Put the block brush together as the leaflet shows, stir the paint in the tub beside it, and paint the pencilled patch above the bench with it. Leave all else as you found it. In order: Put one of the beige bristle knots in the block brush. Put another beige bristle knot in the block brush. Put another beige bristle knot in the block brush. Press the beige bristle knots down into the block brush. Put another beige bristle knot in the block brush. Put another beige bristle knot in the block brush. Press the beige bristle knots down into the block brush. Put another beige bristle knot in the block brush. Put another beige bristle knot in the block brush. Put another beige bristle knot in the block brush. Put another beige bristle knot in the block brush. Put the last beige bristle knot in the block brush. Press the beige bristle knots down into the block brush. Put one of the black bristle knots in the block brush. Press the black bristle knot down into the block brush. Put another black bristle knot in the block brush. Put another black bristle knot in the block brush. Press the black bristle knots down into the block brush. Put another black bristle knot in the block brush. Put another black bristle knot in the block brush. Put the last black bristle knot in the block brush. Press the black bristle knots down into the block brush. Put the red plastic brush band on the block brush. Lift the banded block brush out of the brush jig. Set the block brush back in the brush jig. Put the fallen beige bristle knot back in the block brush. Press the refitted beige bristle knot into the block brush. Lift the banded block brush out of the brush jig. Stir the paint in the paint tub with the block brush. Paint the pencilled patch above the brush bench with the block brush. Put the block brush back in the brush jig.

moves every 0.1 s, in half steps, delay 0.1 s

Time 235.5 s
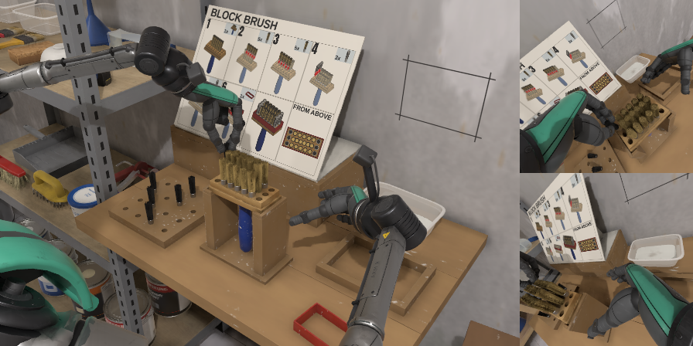C532 R520634440421547540552517584096t515488623i521606624m504606625r488607622l472604602e509615324 L482615464508599490420500440006t514466625i525447625m506442625r490457556l478458551e374586461

Lt500501500i500497500m500497500
Lt500502500
Li500498500m500498500
Lt501500500i500496500m500499500r500501502l500501501
L498496500i500496500m500501500r500502503l500501503
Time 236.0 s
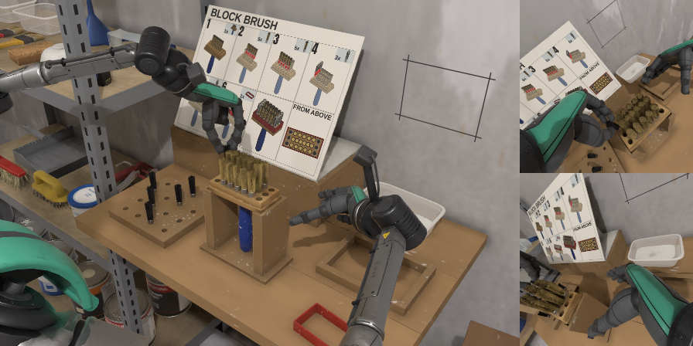C532 R520634440421547540552517584096t515488623i521606624m504606625r488607622l472604602e509615324 L482615464508599490420500440011t514467625i525444625m506439625r490458556l478459551e374586461

L498492500r500502506l500501504
L500486500i499498500r500500504l500501502
L500478500m501500500r500500503l501502503
L500480500r500500502l501501503
Lr500500502l501501503
